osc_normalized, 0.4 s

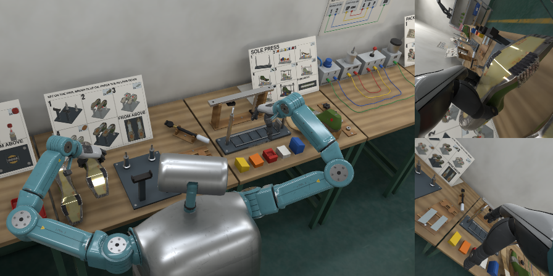R 367 -433 310, 0 0 -100, 100 0 0, 96, tips 15 -12 123, 21 106 124, 4 106 125. L 568 196 158, 35 0 -94, 0 100 0, 52, tips 16 -12 125, 21 -78 125, 4 -79 125. Base. Camera -572 400 1433, 60 -38 -70, -45 -89 9

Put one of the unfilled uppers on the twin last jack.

[0.000, 0.000, 0.000, 0.000, 0.000, 0.000, -1.00, 0.000, 0.000, 0.000, 0.000, 0.000, 0.000, 0.000, 0.000, 0.000, -0.013, -0.027, 0.169, 0.003, 0.160, 0.004, 0.23, 0.000, 0.000, 0.000, 0.000, 0.000, 0.000, 0.000, 0.000, 0.000, 0.000, 0.000, 0.000]
